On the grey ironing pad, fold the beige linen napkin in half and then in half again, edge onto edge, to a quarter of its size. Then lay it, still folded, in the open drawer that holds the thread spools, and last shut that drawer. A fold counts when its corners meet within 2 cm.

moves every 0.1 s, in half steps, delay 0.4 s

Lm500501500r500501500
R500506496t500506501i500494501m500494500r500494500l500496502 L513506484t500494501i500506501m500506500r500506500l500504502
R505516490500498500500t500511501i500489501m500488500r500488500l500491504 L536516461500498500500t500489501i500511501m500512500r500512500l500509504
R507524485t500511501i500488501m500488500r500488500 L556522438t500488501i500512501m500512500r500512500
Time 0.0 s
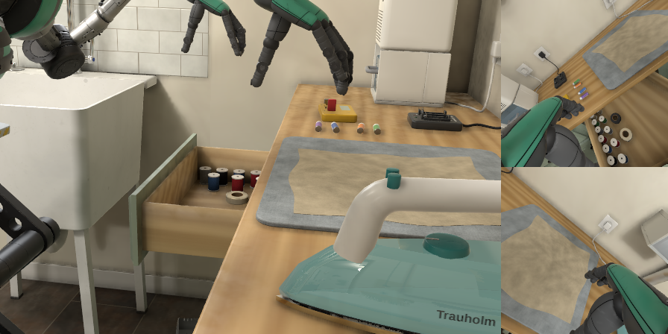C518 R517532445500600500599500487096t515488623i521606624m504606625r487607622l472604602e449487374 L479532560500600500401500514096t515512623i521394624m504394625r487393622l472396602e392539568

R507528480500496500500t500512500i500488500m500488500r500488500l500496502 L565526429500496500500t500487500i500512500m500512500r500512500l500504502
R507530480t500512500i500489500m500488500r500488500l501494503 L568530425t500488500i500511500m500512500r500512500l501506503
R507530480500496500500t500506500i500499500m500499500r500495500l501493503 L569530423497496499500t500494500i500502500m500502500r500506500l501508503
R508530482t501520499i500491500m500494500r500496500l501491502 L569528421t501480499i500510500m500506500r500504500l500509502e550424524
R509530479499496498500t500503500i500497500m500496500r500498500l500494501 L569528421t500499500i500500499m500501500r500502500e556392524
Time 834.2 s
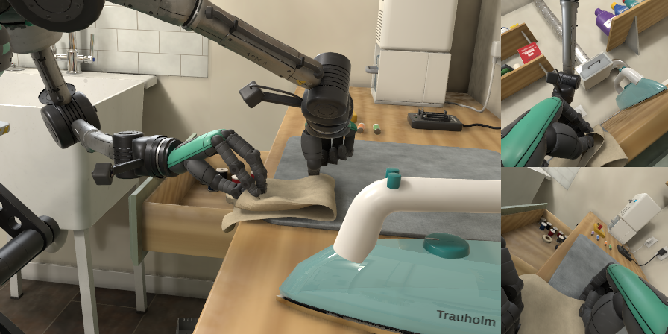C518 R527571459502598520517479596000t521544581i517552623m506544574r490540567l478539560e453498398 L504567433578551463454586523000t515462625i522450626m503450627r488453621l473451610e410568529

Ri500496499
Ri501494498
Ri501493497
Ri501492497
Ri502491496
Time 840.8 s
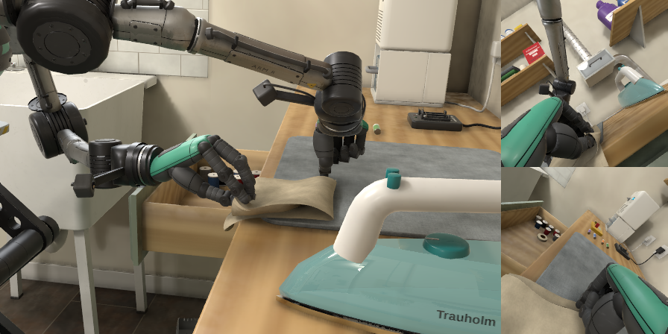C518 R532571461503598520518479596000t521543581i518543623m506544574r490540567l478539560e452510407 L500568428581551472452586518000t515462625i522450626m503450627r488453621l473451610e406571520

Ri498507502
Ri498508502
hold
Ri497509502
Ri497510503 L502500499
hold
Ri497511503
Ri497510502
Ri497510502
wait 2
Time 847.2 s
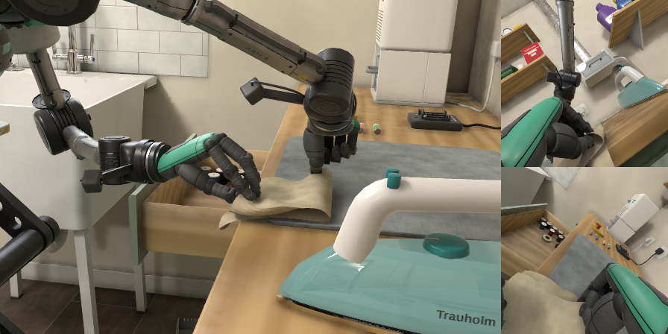C518 R527569455503598520517479596000t521544580i517547624m506544574r490540567l478539560e453496396 L502568430580551469453586520000t515462625i522450626m503450627r488453621l473451610e408570523

hold
R500502500
hold
hold
hold
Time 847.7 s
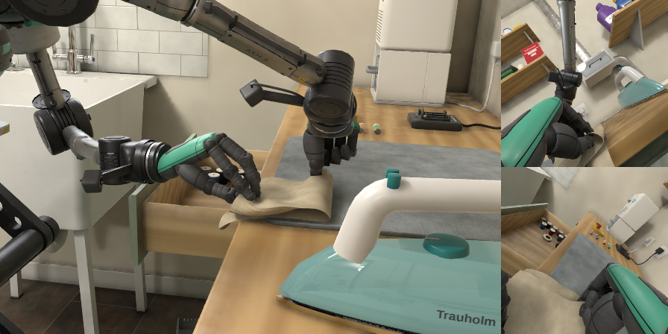C518 R527570455503598521517479596000t521544580i517547624m506544574r490540567l478539560e453497395 L502568430580551469453586520000t515462625i522450626m503450627r488453621l473451610e408570523

R498502501
hold
R501502502
R503502501i500501500
R503502503i500502501 L501500502
R506502504 L503500503
R508502505 L503500503
R508502505i499503501 L503500503
R508502505i499504501 L501500504
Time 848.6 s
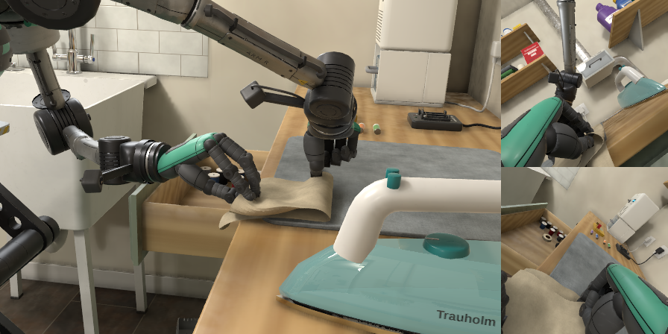C518 R528570455503598521517479596000t521544580i518546624m506544574r490540567l478539560e453497396 L502568430580551469453586520000t515462625i522450626m503450627r488453621l473451610e408570523

R508502505
L501500502
R503502503
hold
hold
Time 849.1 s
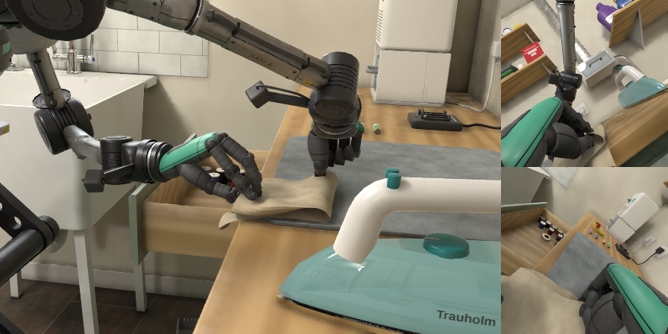C518 R529571456502598521517479596000t521544580i517546624m506544574r490540567l478539560e453501398 L502568431580551469453586520000t515462625i522450626m503450627r488453621l473451610e408570524

Ri499505502
Ri499506502
Ri499507502
hold
R503500503
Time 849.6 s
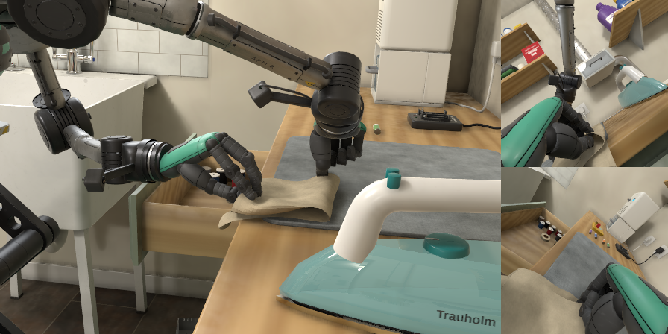C518 R530571457502598520517479596000t521544580i518545624m506544574r490540567l478539560e453502400 L502568431580551469453586520000t515462625i522450626m503450627r488453621l473451610e408570524

R506500504i499504501
R506500504 L497500499
R506502504
R506502504
R506500504i499504501 L499498498
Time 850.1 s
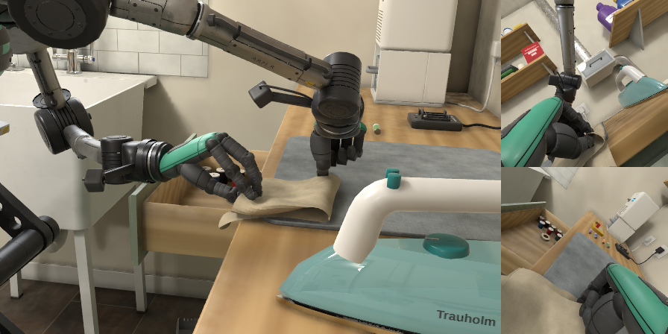C518 R530571457503598520517479596000t521544580i517549625m506544574r490540567l478539560e453503400 L502568431580551469453586520000t515462625i522450626m503450627r488453621l473451610e408570524

R507500506
R506502504500502500500 L499500498
Ri499503501 L497500499
R501500502
Ri499504501
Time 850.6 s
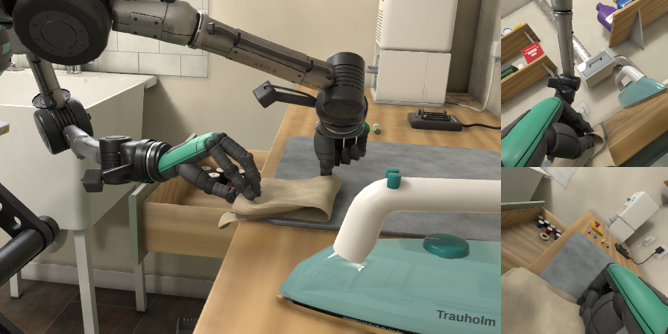C518 R532571458503598520517479596000t521544580i517548625m506544574r490540567l478539560e452508404 L502568431580551469453586520000t515462625i522450626m503450627r488453621l473451610e408570524

hold
hold
hold
Ri499503500 L502496499t502481493i498510496m501506496r500498501l499498500
L503492497t501494497i499497500m501496498r499491501l498491501
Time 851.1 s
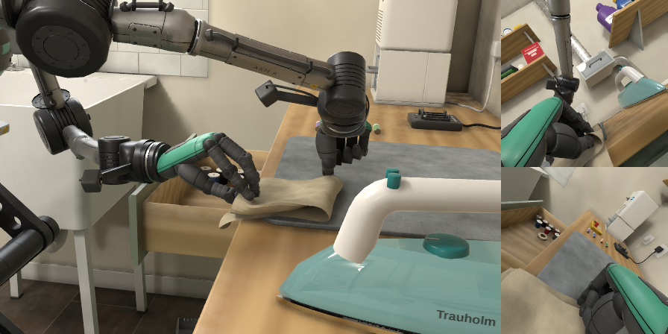C518 R533571459503598521518479596000t521544580i517549625m506544574r490540567l478539560e452511407 L501568430580551469453586520000t515462625i522450626m503450627r488453621l473451610e407570524

L503490497t500509499i499485500m501486499r500484501l498479501
Ri499504501 L503492497t500515499i500482499m501483499r500483500l501480500
L503492497t500516500i500484499m500485499r501490499
Ri499505501 L503492497t500508500i500492500m500492500r500492499l502495499
L503492497i500498500m500497500r500495500
L503492497
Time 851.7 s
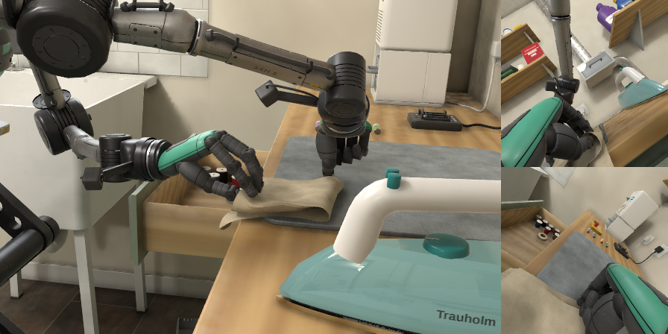C518 R533571459503598520518479596000t521544580i517548624m506544574r490540567l478539560e452511407 L502567430580551469453586520000t515461624i521447626m503447626r487447622l471445610e408570523

L503492497
L499494498
Ri499505501 L486496503
L469498508
Ri499506501 L454498513
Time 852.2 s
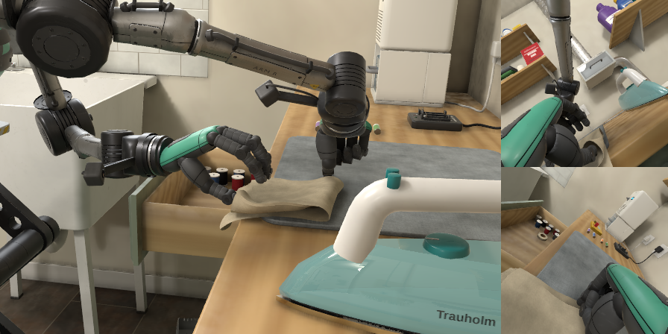C518 R533571459503598520518479596000t521544580i517548625m506544574r490540567l478539560e452511407 L503565429580551469453586520032t515477624i521430625m504430625r487430622l473428610e409570522

L449498519500502500500
Ri499506501 L461504534499506498500
Ri499506501 L480510548499510496500
L493514556499514496500
L501514559499514496500
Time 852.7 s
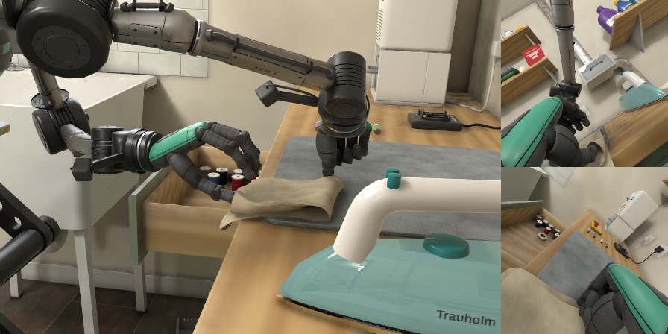C518 R533571459503598520518479596000t521544580i517548625m506544574r490540567l478539560e452511407 L497564430580551469453586520032t515477624i521430625m504430625r487430622l473428610e406570525

Ri499506501 L505518558499514498500
L507518557499512498500
L508518555
Ri499507501 L509520552
L508518544499500498500
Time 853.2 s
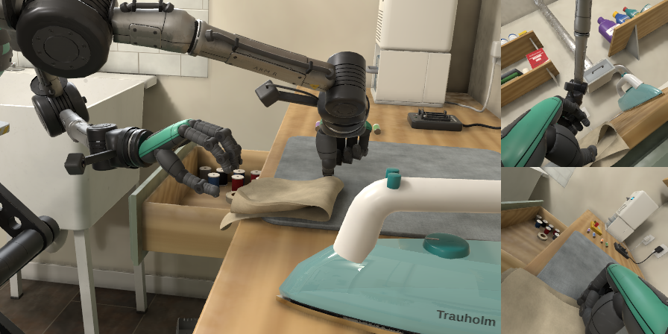C518 R533571459503598520518479596000t521544580i517549625m506544574r490540567l478539560e452511407 L492566442578549461457587524032t515477624i521430625m504430625r487430622l473428610e401564541

L506516534
L505510519
hold
Ri499507501
hold
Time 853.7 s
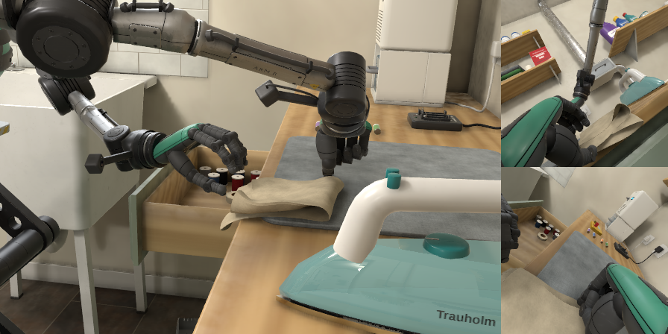C518 R533571459503598520518479596000t521544580i517549625m506544574r490540567l478539560e452511407 L494571456576548457459588526032t515477624i521430625m504430625r487430622l473428610e401555553

R500498500
R502484499 L504500499
R499468498 L509500496
R488464492i500499500 L513502495
R471470485502498499500i500497499 L513502495
R459474481 L511502494
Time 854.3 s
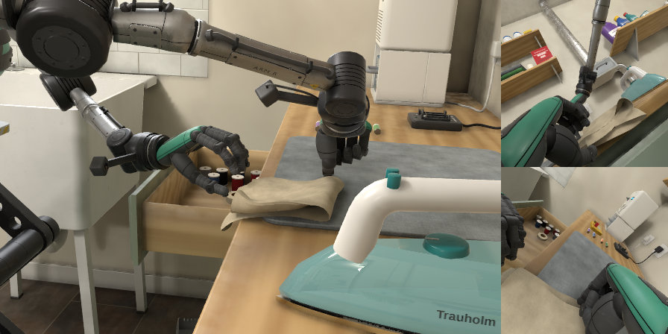C518 R533571459503598520518479596000t521544580i517550625m506544574r490540567l478539560e452511407 L494572458576548457459588526032t515477624i521430625m504430625r487430622l473428610e401554554

R454478479502498499500i500498499 L512498493
R451488478502500499500 L513498495
R450498476i500499500 L512496498
R450506476i500498500 L507492497
R450508476i500499500 L504488499
